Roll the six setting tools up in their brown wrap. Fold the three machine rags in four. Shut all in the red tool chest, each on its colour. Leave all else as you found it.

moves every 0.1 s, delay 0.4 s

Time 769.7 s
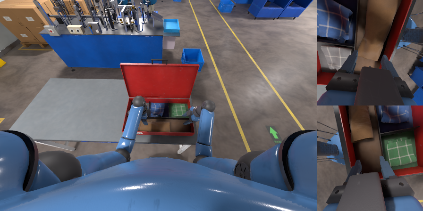C558 R550686334459591504502497600056e558651256 L477689335512599495498495400071e452650262 E500558

L468499497502500491500
R499500500500500499504 L469499497502500491500
L472500497502500491500
L475501497503500492500
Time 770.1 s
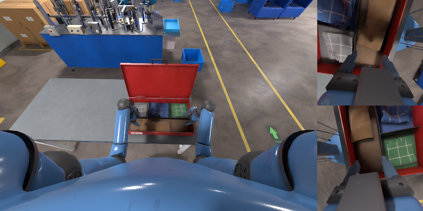C558 R550686334458591504502497600066e558651256 L461688333522598501499501400075e448651255 E500558

L480500498503500495500
L486500499502500497500
L493500500
R501500500500500500504
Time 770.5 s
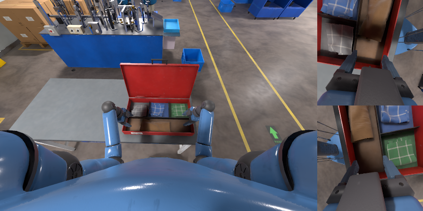C558 R550686334459591504502497600074e558651256 L447687332536593504499505400075e446652254 E500558

L500500500500500500500
hold
hold
R500499500500500500497
